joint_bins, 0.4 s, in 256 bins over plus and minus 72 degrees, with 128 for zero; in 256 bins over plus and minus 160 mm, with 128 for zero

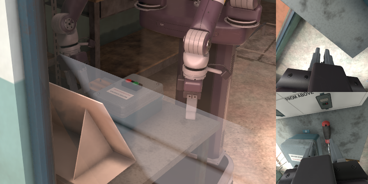R joints 9 46 30 58 20 48 -15, 560 -208 116, 3 25 -97, -12 -96 -25, 44. L joints 1 53 13 63 0 51 -74, 581 198 147, 0 0 -100, -96 -29 0, 15. Torso joints 710. Base. Camera 1707 577 827, -79 -39 -46, -45 89 2

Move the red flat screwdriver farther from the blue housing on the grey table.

128 135 129 125 130 123 127 119 128 128 128 128 128 128 128 40 128 128 128 128
